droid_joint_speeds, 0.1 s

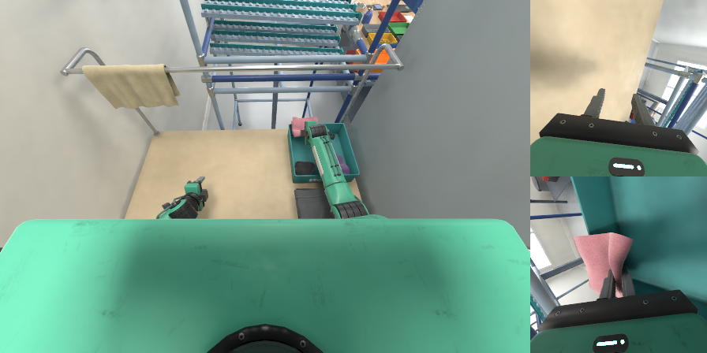R joints 26 3 -10 65 1 -48 99, 773 -218 99, 68 1 -73, -73 -1 -68, 12. L joints -16 42 -31 122 -20 -51 -27, 444 270 137, 79 1 -62, 62 1 79, 50. Torso joints 860. Base. Head 0 62. Camera 118 1 832, 47 0 -88, 0 -100 0

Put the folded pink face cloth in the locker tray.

[0.03, 0.00, 0.01, -0.03, 0.08, -0.36, -0.06, 0.93, 0.00, 0.00, 0.00, 0.00, 0.00, 0.00, 0.00, 0.55, 0.000, 0.000, 0.000, 0.00, 0.00, 0.00]
